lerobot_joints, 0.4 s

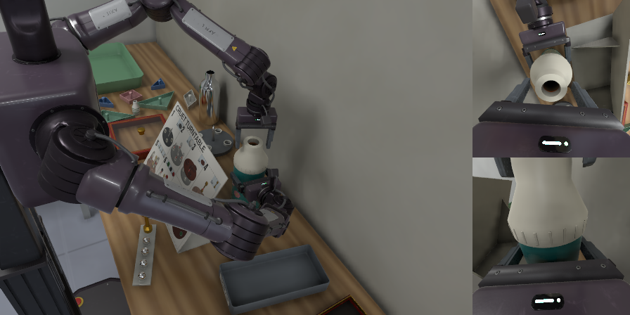R joints 62 29 -110 61 19 49 69, 562 6 923, 8 98 -17, 100 -8 0, 103. L joints 115 -2 -131 72 -57 36 -127, 561 4 1043, 0 0 -100, -93 38 0, 84. Torso joints 811. Base. Camera 81 -700 1697, 40 66 -64, 89 -46 8
{"right_j1.pos": 61.7, "right_j2.pos": 29.4, "right_j3.pos": -109.9, "right_j4.pos": 60.6, "right_j5.pos": 19.0, "right_j6.pos": 49.0, "right_j7.pos": 68.8, "right_grip.pos": 94, "left_j1.pos": 115.4, "left_j2.pos": -2.2, "left_j3.pos": -130.9, "left_j4.pos": 71.6, "left_j5.pos": -56.7, "left_j6.pos": 36.4, "left_j7.pos": -126.6, "left_grip.pos": 77, "t1.pos": 811.0, "forward.pos": 0.0, "left.pos": 0.0, "turn_left.pos": 0.0}

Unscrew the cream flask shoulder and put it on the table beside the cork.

{"right_j1.pos": 61.7, "right_j2.pos": 29.4, "right_j3.pos": -109.9, "right_j4.pos": 60.5, "right_j5.pos": 18.9, "right_j6.pos": 49.0, "right_j7.pos": 68.9, "right_grip.pos": 85, "left_j1.pos": 115.2, "left_j2.pos": -2.6, "left_j3.pos": -131.2, "left_j4.pos": 71.0, "left_j5.pos": -56.7, "left_j6.pos": 36.7, "left_j7.pos": -126.8, "left_grip.pos": 48, "t1.pos": 811.0, "forward.pos": -0.1, "left.pos": 0.1, "turn_left.pos": 0.0}
